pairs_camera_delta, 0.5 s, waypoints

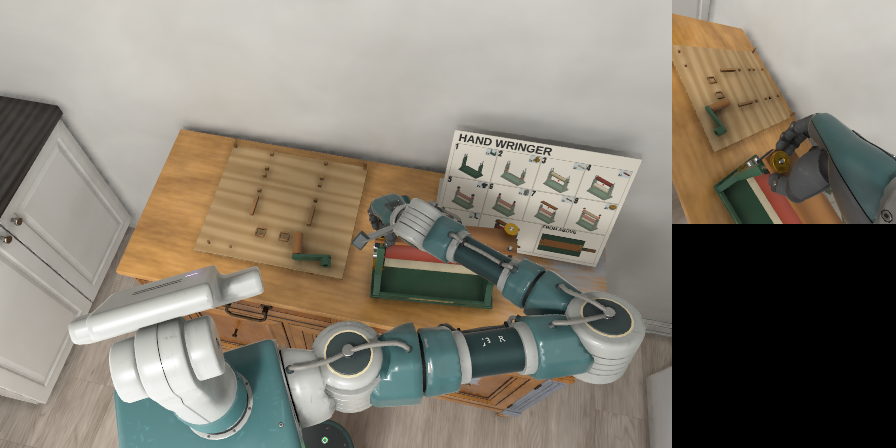R 101 19 1126, 3 50 86, -33 -81 48, 32, tips 15 23 124, 24 70 125, 6 70 125, -10 41 61, -21 39 57. Base. Camera 1256, -2 -48 -88

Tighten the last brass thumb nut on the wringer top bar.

position x=+0 y=-1 z=+0 rotation rx=-1.0 ry=-21.5 rz=-36.4 grip=-1 thumb thumb_x=+0 thumb_y=+1 thumb_z=+0 index index_x=+0 index_y=+0 index_z=+0 middle middle_x=+0 middle_y=+0 middle_z=+0 ring ring_x=+0 ring_y=-1 ring_z=+4 little little_x=+0 little_y=+0 little_z=+3 | base forward=+0 left=+0 turn_left=+0.0
